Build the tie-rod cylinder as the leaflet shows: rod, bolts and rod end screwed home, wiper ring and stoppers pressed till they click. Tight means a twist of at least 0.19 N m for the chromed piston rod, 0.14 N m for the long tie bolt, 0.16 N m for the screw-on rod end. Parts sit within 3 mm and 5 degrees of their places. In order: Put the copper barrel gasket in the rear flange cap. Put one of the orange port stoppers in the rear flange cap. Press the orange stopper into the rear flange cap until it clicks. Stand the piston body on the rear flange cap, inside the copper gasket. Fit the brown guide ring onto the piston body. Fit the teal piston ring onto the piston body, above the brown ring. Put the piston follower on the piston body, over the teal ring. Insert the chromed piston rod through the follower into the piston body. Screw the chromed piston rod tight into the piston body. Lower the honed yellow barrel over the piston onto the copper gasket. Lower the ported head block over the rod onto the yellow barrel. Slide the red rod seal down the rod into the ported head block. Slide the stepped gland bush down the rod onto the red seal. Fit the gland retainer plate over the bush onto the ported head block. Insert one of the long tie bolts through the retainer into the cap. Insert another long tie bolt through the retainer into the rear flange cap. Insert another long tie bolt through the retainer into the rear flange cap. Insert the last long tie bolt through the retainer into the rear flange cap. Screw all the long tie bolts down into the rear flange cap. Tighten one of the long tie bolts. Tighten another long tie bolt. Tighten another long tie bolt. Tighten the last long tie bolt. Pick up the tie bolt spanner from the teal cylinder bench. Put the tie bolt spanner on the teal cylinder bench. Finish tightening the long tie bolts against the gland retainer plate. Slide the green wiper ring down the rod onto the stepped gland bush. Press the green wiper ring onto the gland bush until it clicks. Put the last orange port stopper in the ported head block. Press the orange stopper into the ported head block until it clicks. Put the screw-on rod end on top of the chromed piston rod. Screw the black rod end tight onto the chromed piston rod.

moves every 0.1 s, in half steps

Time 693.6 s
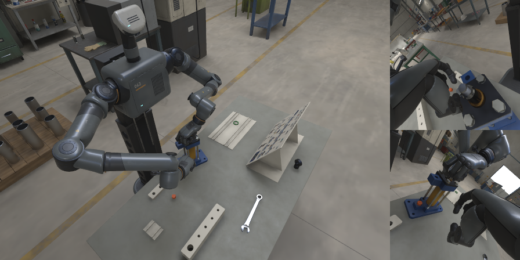C545 R475718399512596525542472586011t517527607i526566609m506544575r487540566e384639364 L474711439495600498586505550012t517474608i526434609m506456574r487460567e513685534

L501516504501502496500t500498499i500502499m500500501r500500499
L500514502501500494500t501495499i500504499m500500498r500500498
L498510500t500501501i500498501m500500501r500500501
L500508500
L500506500
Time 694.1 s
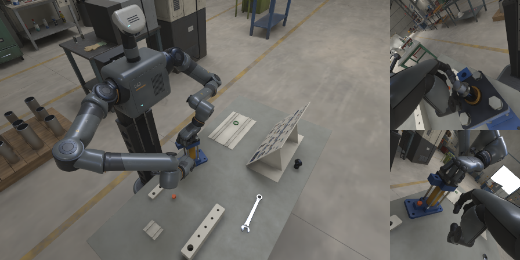C545 R475718399512596525542472586011t517527607i526566609m506544575r487540566e384639364 L474714439499600499587502549007t518470607i525436608m506456575r487460566e513685534

L500504500
hold
hold
hold
L500502500
L500504500
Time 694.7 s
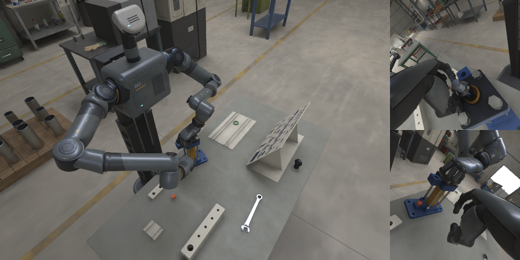C545 R475718399512596525542472586011t517527607i526566609m506544575r487540566e384639364 L475715439499600499587502549009t517471607i526435609m506456575r487460567e513685534

hold
hold
L500502500500500502500t500498500i500502500
L500502500499500504500t500495500i500504500
L500502500499500504500i500504500
Lt500497501i500504501
